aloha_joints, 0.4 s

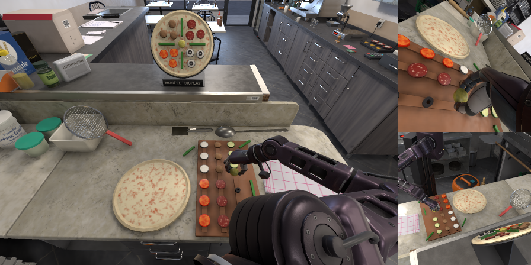R joints 118 133 -134 116 82 -46 -33, 243 -424 67, 0 0 -100, 96 27 0, 28, tips 13 19 104, 20 59 105, 5 60 105, -8 34 51, -18 34 46. Torso joints 855. Base. Head -48 44. Camera 103 -65 630, 48 -53 -70, -75 -67 0
[2.059, 2.326, -2.330, 2.020, 1.439, -0.807, -0.575, 0.35, 0.013, 0.019, 0.104, 0.020, 0.059, 0.105, 0.005, 0.060, 0.105, -0.008, 0.034, 0.051, -0.018, 0.034, 0.046, 0.855, 0.000, 0.000, 0.000, -0.843, 0.775]

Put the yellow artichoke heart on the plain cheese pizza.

[2.074, 2.306, -2.357, 2.046, 1.392, -0.797, -0.507, 0.16, 0.014, 0.030, 0.102, 0.019, 0.053, 0.104, 0.005, 0.054, 0.104, -0.008, 0.035, 0.048, -0.018, 0.035, 0.043, 0.855, 0.000, 0.000, 0.000, -0.843, 0.775]
